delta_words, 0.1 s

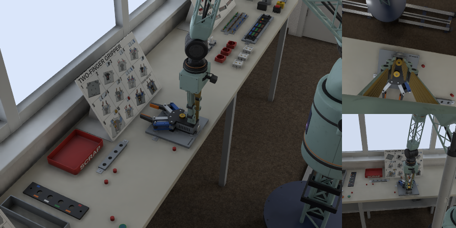R 96 1213 1417, 0 100 0, -44 0 -90, 23. Base. Camera 2105, 0 65 76, 100 0 0

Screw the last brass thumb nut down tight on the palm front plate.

R down 2 cw 3 close 23 B500500500
